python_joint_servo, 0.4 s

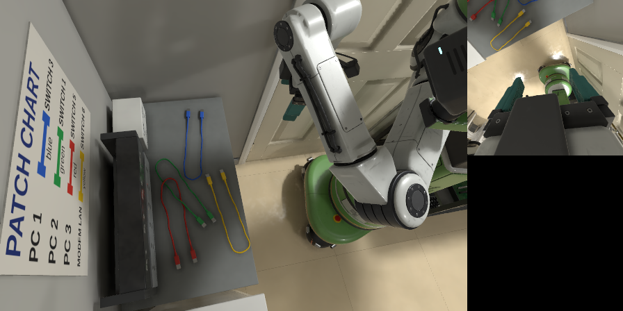R joints -67 81 66 123 -96 -115 -55, 651 70 397, 0 0 -100, 0 -100 0, 94. Torso joints 540. Base. Camera 832 468 919, -9 -41 -91, -99 -4 12
arm.servo_j([-1.178, 1.413, 1.148, 2.147, -1.669, -2.010, -0.957])
arm.gripper.move(0.094)
torso.move(0.540)
base.move(0.000, 0.000, 0.000)

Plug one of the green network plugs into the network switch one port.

arm.servo_j([-1.177, 1.412, 1.150, 2.144, -1.667, -2.009, -0.955])
base.move(0.008, 0.002, 0.000)
